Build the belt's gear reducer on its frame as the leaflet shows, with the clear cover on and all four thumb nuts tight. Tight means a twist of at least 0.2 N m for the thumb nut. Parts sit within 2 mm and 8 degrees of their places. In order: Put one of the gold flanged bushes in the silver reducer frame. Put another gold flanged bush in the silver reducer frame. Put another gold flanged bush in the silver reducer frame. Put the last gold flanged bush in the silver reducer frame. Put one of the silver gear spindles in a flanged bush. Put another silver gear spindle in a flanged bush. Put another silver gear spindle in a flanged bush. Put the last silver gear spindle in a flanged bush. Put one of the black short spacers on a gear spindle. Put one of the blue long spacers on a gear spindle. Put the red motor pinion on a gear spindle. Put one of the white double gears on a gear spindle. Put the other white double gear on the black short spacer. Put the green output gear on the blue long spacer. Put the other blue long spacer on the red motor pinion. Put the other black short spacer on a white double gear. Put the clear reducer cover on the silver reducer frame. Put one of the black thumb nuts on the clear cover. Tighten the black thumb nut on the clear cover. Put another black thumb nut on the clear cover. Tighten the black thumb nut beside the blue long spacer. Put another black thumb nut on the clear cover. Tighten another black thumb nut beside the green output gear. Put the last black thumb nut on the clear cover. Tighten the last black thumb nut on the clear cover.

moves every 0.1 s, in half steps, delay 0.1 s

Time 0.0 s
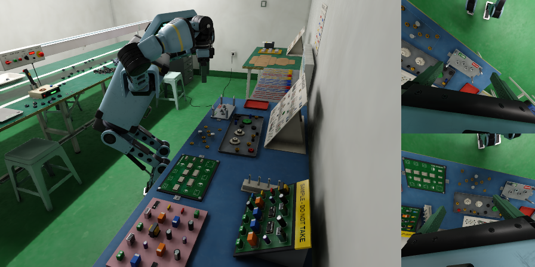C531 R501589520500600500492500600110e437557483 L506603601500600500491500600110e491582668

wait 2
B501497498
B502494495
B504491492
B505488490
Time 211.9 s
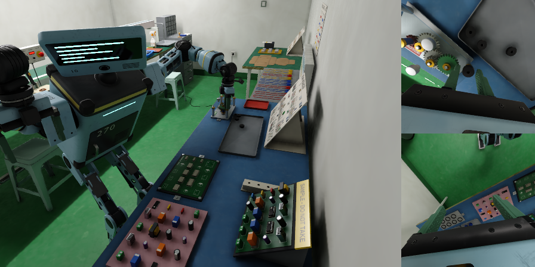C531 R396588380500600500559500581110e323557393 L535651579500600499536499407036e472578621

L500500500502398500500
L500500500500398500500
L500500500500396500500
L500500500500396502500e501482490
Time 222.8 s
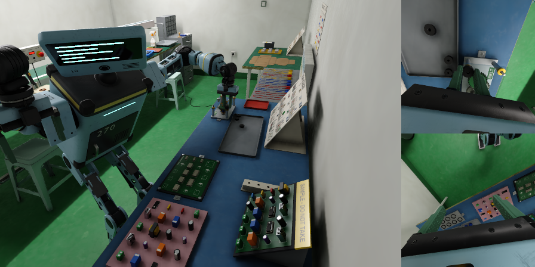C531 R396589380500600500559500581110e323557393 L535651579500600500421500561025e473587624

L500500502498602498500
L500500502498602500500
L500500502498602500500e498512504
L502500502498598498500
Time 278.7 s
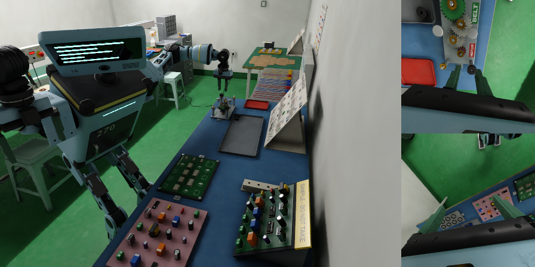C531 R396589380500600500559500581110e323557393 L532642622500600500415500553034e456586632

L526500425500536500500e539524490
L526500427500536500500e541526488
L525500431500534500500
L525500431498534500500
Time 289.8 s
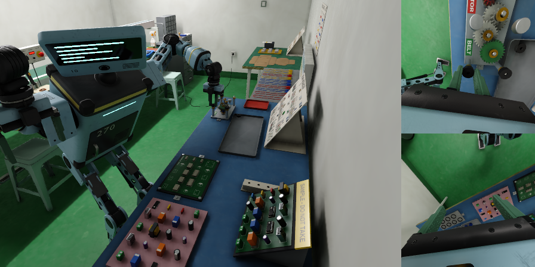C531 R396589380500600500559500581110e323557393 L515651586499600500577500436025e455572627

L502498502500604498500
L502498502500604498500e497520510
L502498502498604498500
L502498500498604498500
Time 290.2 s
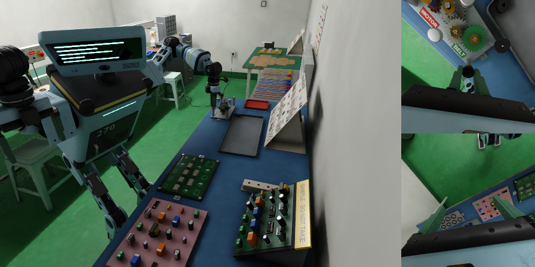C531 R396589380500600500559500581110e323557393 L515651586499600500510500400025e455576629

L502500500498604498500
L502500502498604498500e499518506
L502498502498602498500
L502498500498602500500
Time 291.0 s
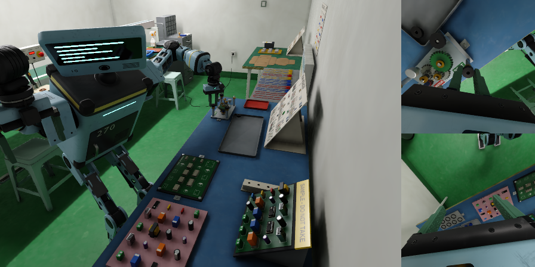C531 R396589380500600500559500581110e323557393 L515651586500600500401500489025e454582631

L502498502500604498500
L502498500500604498500e500514504
L502498500500602500500
L502498500498602500500
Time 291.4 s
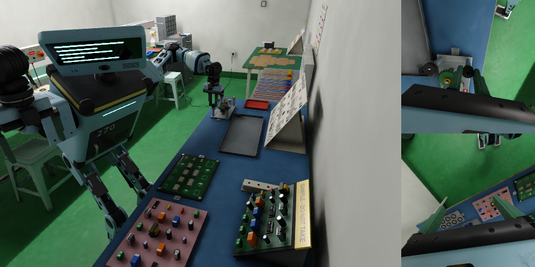C531 R396589380500600500559500581110e323557393 L515652586499600500422500562025e455584632

L502498502498604498500
L502498502500604498500e496512504
L502498500500602498500
L502498500498598498500
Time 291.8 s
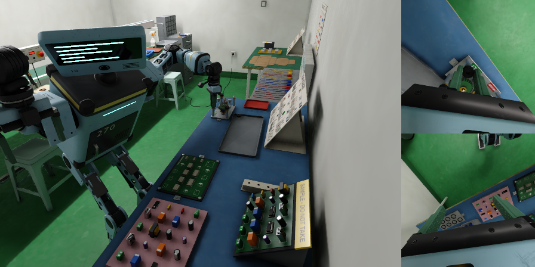C531 R396589380500600500559500581110e323557393 L515652586500600500488500599025e455586632

L502498500498574498500
L502498500500544500500
L502498500500520500500
hold
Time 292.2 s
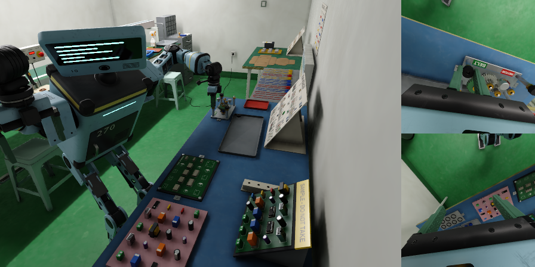C531 R396589380500600500559500581110e323557393 L515652586500600500526500597025e455586632

hold
L502498502500488498514
L502498500500468498511e498504502
L502500500500438500500
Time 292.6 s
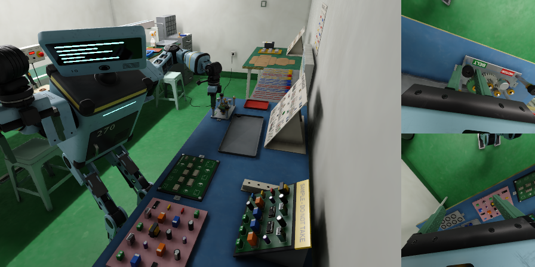C531 R396589380500600500559500581110e323557393 L515651586500600500516500599037e454586633

L500502500500412502500
L500500500500400500500
L500500500500396500500e496494500
L498500500500396500500
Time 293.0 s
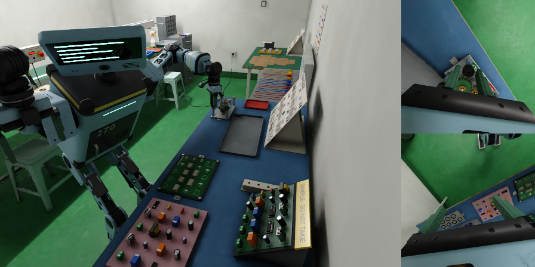C531 R396589380500600500559500581110e323557393 L515651586500600500447500585036e455585632

L500500500500398500500
L500500500500398500500
L500500500500398500500e500494498
L500500500500398500500
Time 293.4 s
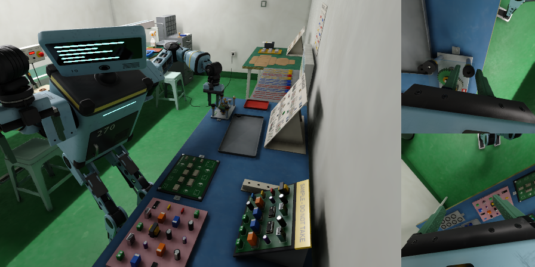C531 R396589380500600500559500581110e323557393 L515651586500600500403500523036e454583632

L500500500500396500500
L500500500500396500500
L500500500500398500500e502492496
L500500500500398500500
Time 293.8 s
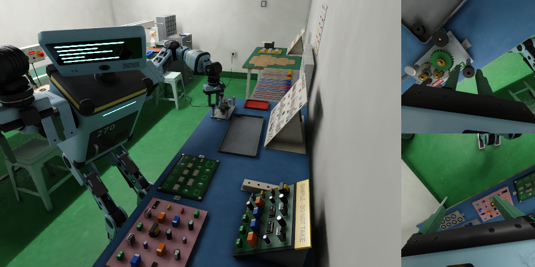C531 R396589380500600500559500581110e323557393 L515651586500600500415500448036e454580631

L500500500500398500500
L500500500500398502500e502490496
L500500500500398502500
L500500500500396500500
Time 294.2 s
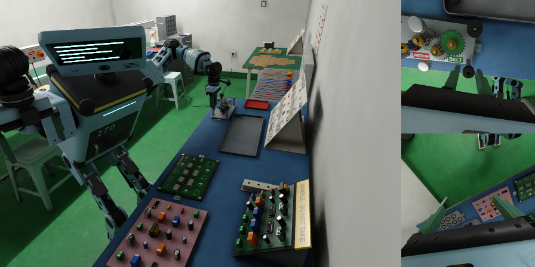C531 R396589380500600500559500581110e323557393 L515651586500600499476499403036e455578630

L500500500502396500500e500488496
L500500500502398500500
L500500500500398500500
L500500500500398500500
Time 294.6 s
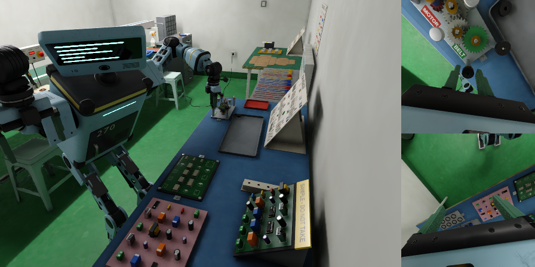C531 R396589380500600500559500581110e323557393 L515651586500600500551500414036e455574628

L500500500500398502500e501486494
L500500500500396502500
L500500500500396500500
L500500500500398500500e501480490
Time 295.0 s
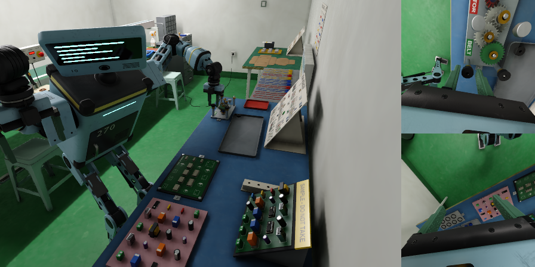C531 R396589380500600500559500581110e323557393 L515651586500600500597500475036e455570626

L500500500500398500500
L500500500500398500500
L498500500500402502500e501480488
L500498500500428502500
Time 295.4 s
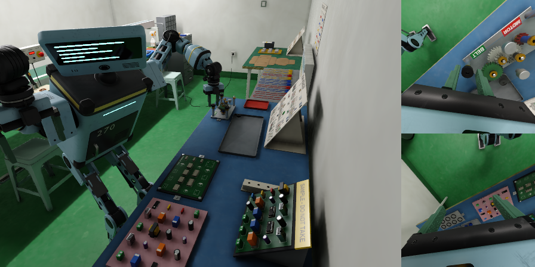C531 R396589380500600500559500581110e323557393 L515651586500600500587500549036e455565624

L500500500500458500483
L500500500500492500500
L500500500500524500500
L502500502500562500500
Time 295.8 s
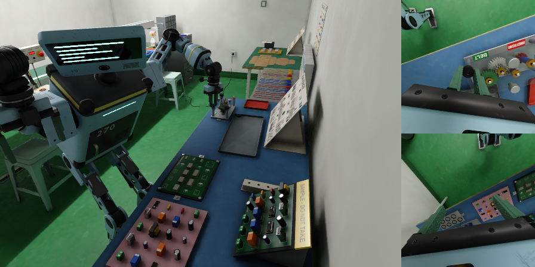C531 R396589380500600500559500581110e323557393 L515651586500600499582500558024e455564623

L502500502500590500500e498526516
L502500502500602498492
L502500502500604498500
L502500502500604498500
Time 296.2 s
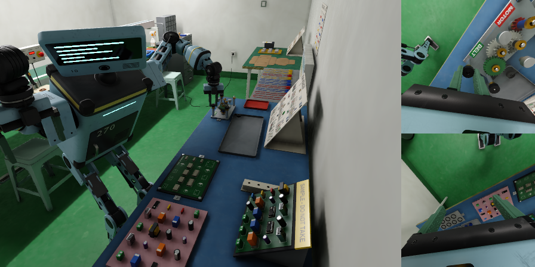C531 R396589380500600500559500581110e323557393 L515651586500600500599500490024e455569626

L502500502500606498500e497524512
L502500502498606498500
L502500502498604498500
L502500502498604498500
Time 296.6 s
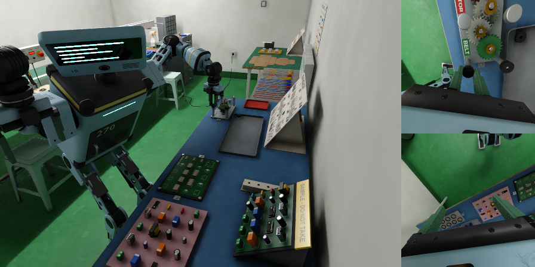C531 R396589380500600500559500581110e323557393 L515651586499600500571500429024e455573628

L502500502498604498500e497520510
L502500502498604498500
L502500500498606498500
L502500500498606498500
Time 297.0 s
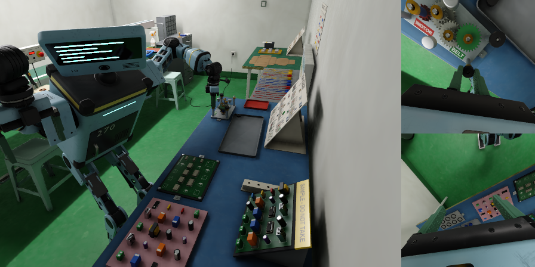C531 R396589380500600500559500581110e323557393 L515652586499600501491500400024e455577629

L502500500498604498500e495518509
L502500500498604498500
L502500500498604500500
L502500500498604500500
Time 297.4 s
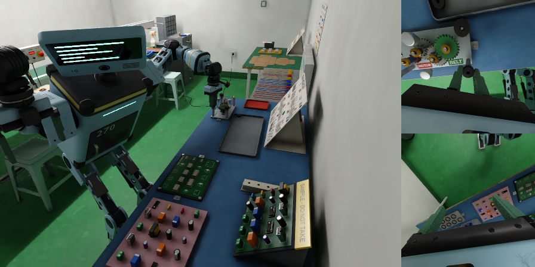C531 R396589380500600500559500581110e323557393 L515652586500600501423500436024e455580631

L502500500498604500500e499516506
L502500500498604500500
L502500500498604500500
L502500500498604500500
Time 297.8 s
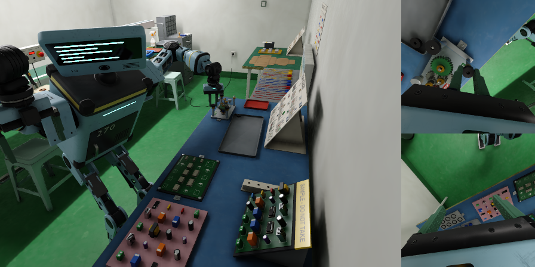C531 R396589380500600500559500581110e323557393 L515652586500600501400500509024e454582631

L502500500498604500500e500514504
L502500500498604502500
L502500500498604502500
L502500500498602500500
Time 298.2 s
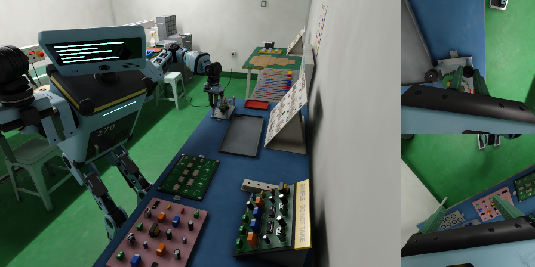C531 R396589380500600500559500581110e323557393 L515652586500600500436500577024e454584632

L502500500500602500500e500514504
L502500500500604500500
L502500500498598500500
L502500500498574500500
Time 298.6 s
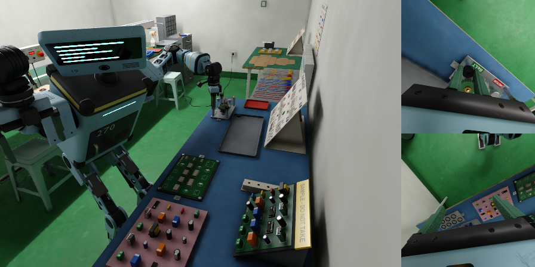C531 R396589380500600500559500581110e323557393 L515652586500600500506500600024e455586632

L502500500498544500500
L502500500498520500500
hold
hold
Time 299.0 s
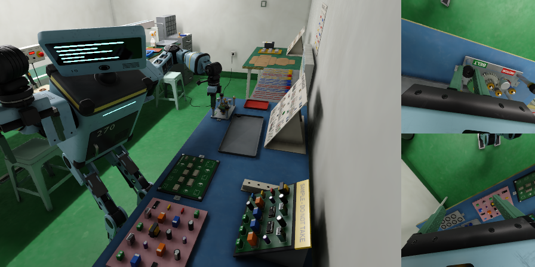C531 R396589380500600500559500581110e323557393 L515652586500600500527500596024e455586632

L500500500500500500500
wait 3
L502500500500486500514
L502500500500468500512
L500500500500438500500
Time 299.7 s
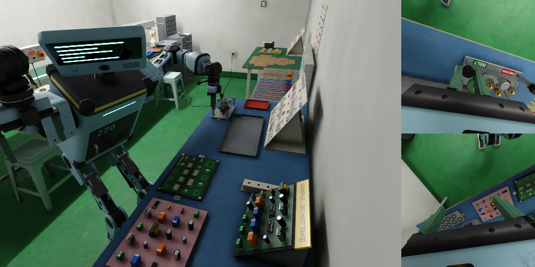C531 R396589380500600500559500581110e323557393 L515652586500600500519500598037e455586632

L500498502500412500500
L500498500500400500500e498496500
L500500500500398500500
L500502500500398500500
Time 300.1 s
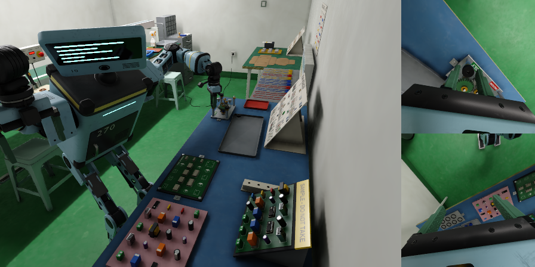C531 R396589380500600500559500581110e323557393 L515651586500600500455500589036e455584632

L500500500500396500500
L500500500500396500500e502492496
L500500500500398500500
L500500500500398500500
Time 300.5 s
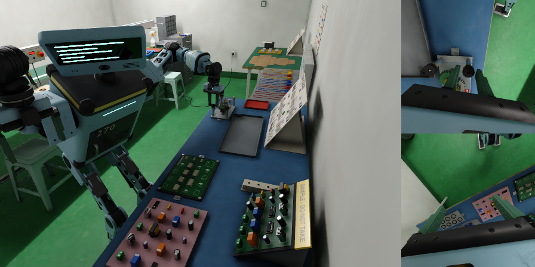C531 R396589380500600500559500581110e323557393 L515652586500600500405500532036e454582631

L500500500500398500500e500492498
L500500500500398500500
L500500500500398500500
L500500500500396500500
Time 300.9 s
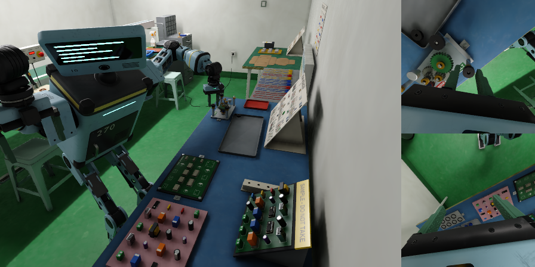C531 R396589380500600500559500581110e323557393 L515652586500600500410500456036e454579631

L500500500500396502500e502492496
L500500500500398502500
L500500500500398500500
L500500500502398500500e500488496
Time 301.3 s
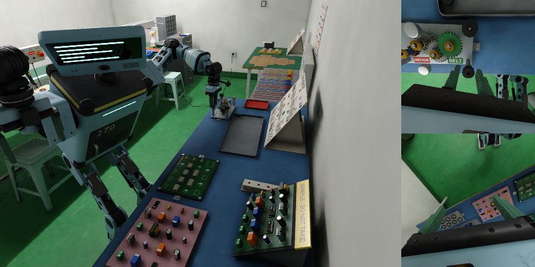C531 R396589380500600500559500581110e323557393 L515652586500600499467499406036e454576629

L500500500502398500500
L500500500500396500500
L500500500500396500500
L500500500500398502500e501486494
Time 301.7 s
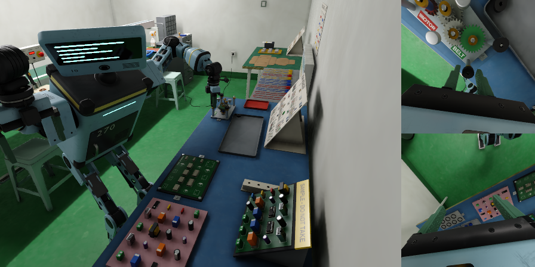C531 R396589380500600500559500581110e323557393 L515652586500600500543500410036e455573628

L500500500500398502500
L500500500500396500500
L500500500500396500500e501480490
L500500500500398500500
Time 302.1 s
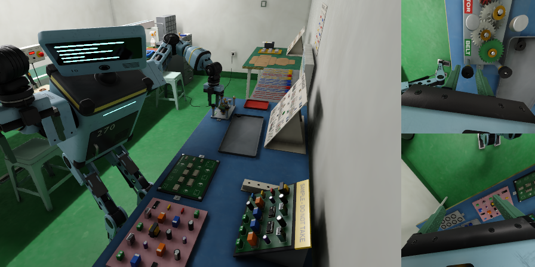C531 R396589380500600500559500581110e323557393 L515652586500600500594500466036e455569626

L500500500500398502500
L500500500500398502500e502478486
L500500500502402500500
L500500500500426500500
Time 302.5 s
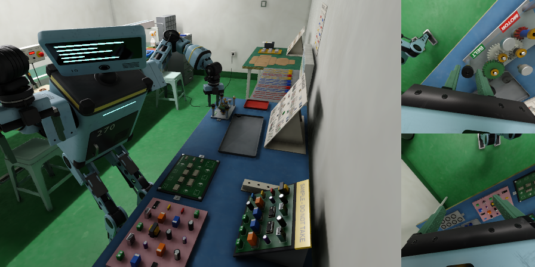C531 R396589380500600500559500581110e323557393 L515652586500600500591500541036e456564622

L500500500500458500483
L500500500500494500500
L500500500500524500500e499512508
L502500502500560500500
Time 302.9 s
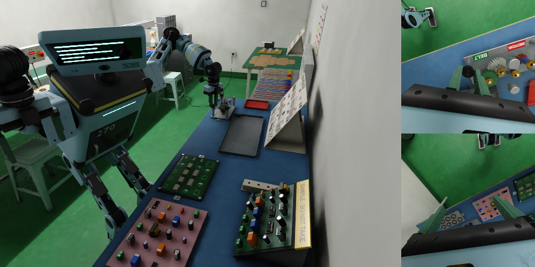C531 R396589380500600500559500581110e323557393 L515652586500600500580500561025e456563622

L502500502500590500500
L502500502500602500500
L502500502500604498490e496528517
L502500502498604498500
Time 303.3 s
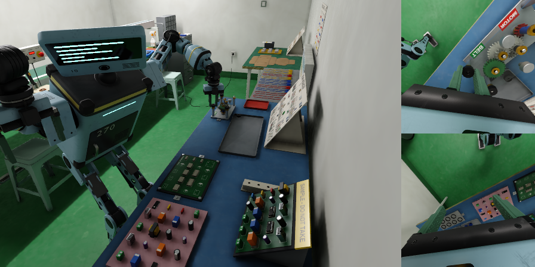C531 R396589380500600500559500581110e323557393 L515652586500600500600500500025e455568625

L502500502498604498500
L502500502500606498500
L502500502500606498500e497522512
L502500502500604498500
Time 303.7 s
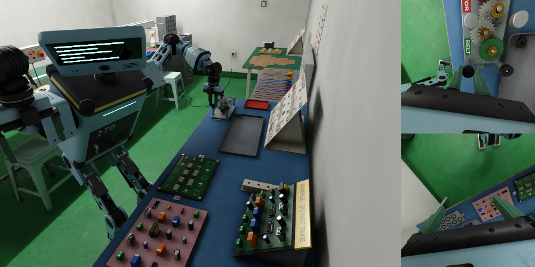C531 R396589380500600500559500581110e323557393 L515652586499600500571500429025e455573628

L504498502500604498500
L504498502500604498500
L504498502498604498500e497518508
L504498502498604498500
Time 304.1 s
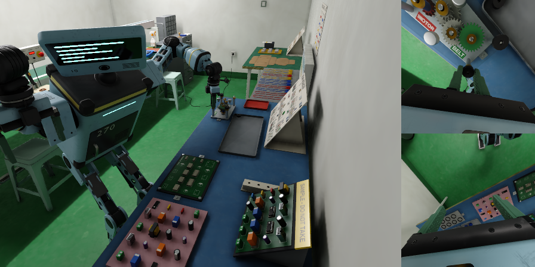C531 R396589380500600500559500581110e323557393 L515652586499600501501501400025e455576629

L504498502498604498500
L504498500498604498500
L504498500498604498500e497516508
L504498500496604498500
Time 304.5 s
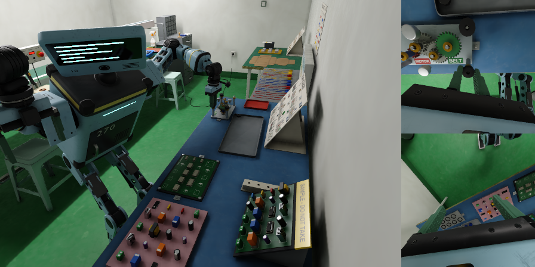C531 R396589380500600500559500581110e323557393 L515652586499600501430500428025e455579630

L502498500496604498500
L502498500498604498500
L502498500500604500500e499516506
L502498500500604500500
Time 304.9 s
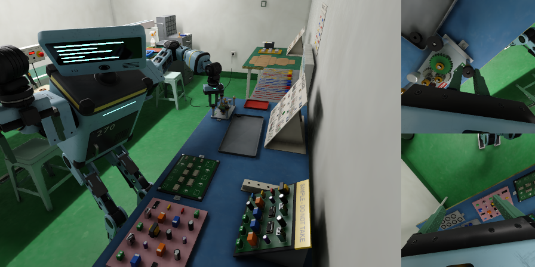C531 R396589380500600500559500581110e323557393 L515652586500600500400500499025e454582631

L502498500500604500500
L502498500498604500500
L502498500498602500500e500512504
L502498500500602498500
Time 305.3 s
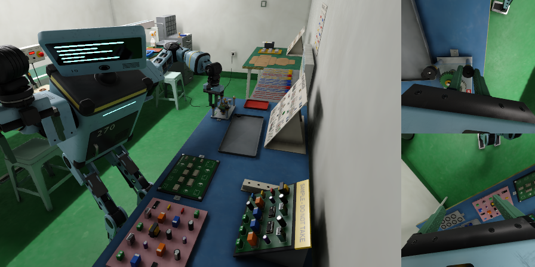C531 R396589380500600500559500581110e323557393 L515652586499600500428500570025e455584632

L502498500500604498500
L502498500500604498500e500512502
L502498500498598498500
L502498500498572498500
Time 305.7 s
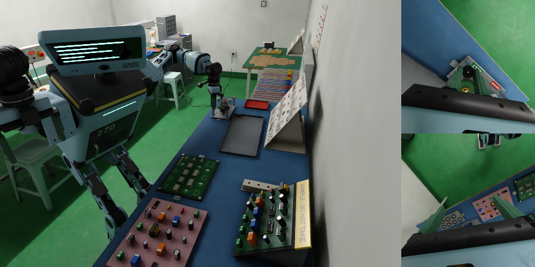C531 R396589380500600500559500581110e323557393 L515652586500600500498500600025e455586632

L502498500500544500500
L502498502500520500500
hold
L502498502500500498500
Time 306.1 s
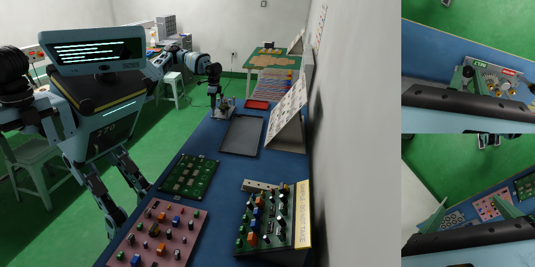C531 R396589380500600500559500581110e323557393 L515652586499600500526500596025e455586632

hold
L500500500500500500500
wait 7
L500500500500498500514
L500500500500486500511
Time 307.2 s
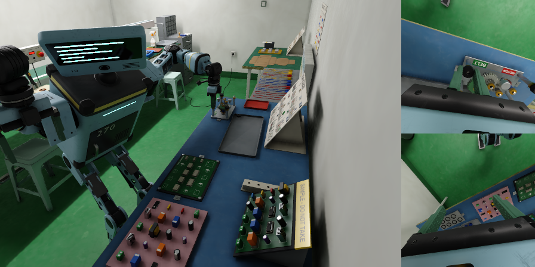C531 R396589380500600500559500581110e323557393 L515652586500600500527500596025e455586632

L502498500500468500500
L502498500500440500500
L500500500500412500500
L500500500500400500500e496494500
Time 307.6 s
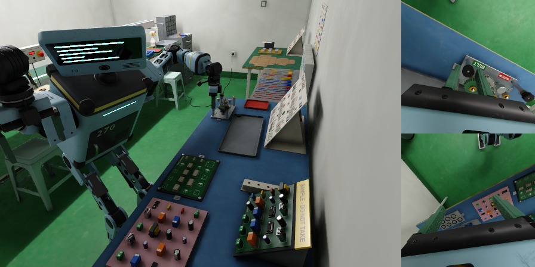C531 R396589380500600500559500581110e323557393 L515652586500600500492500600036e455584632

L500500500500398500500
L500500502500396500500
L500500502500396500500
L500500500500398500500e500494498
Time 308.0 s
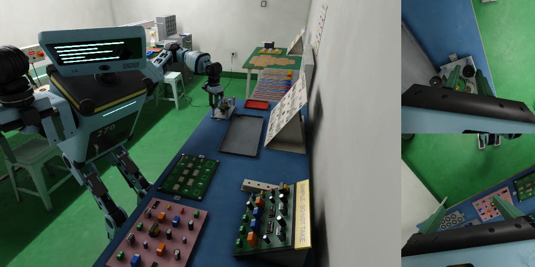C531 R396589380500600500559500581110e323557393 L515652586500600500424500566036e454582631

L500500498500398500500
L500500500500398500500
L500500500500398500500e500492498
L500500500500396500500
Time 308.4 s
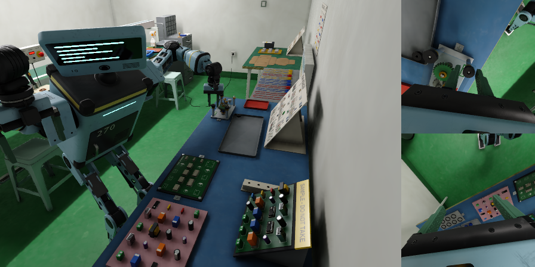C531 R396589380500600500559500581110e323557393 L515652586500600500400500494036e454581631

L500500500500396500500
L500500500500398502500
L500500500500398502500e502490496
L500500500502398500500
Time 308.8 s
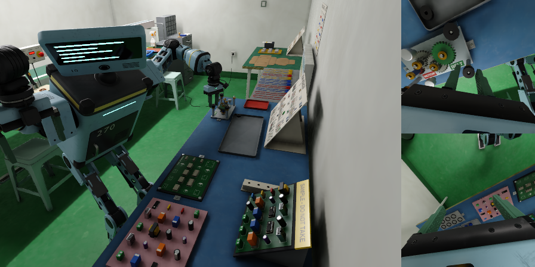C531 R396589380500600500559500581110e323557393 L515652586500600499433499425036e455578630

L500500500502398500500
L500500500500398500500e499488494
L500500500500396500500
L500498500500396500500
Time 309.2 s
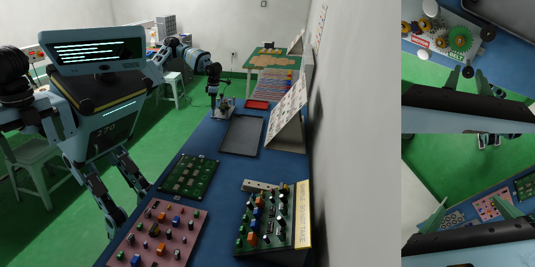C531 R396589380500600500559500581110e323557393 L515652586500600500505500400036e455575628

L500500500500398500500e501484494
L500500500500398502500
L498500500500396502500
L500500500500396500500e501482490
